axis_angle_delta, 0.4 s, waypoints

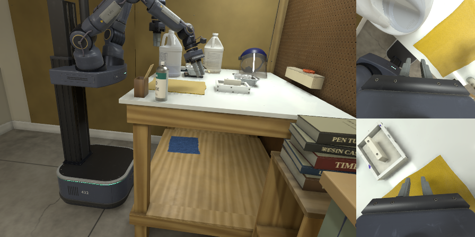R 656 -135 945, 42 -13 -90, -52 -84 -12, 28. L 377 66 1068, 0 0 -100, 67 -74 0, 26. Camera 660 -1302 1124, -8 93 -35, 99 11 6

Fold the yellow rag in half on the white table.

right position: -8.1 -2.7 -0.9; rotation: 0.32 0.32 -0.89 17.9
left position: -0.3 -0.9 -5.8; rotation: 0.01 -0.02 1.00 17.8
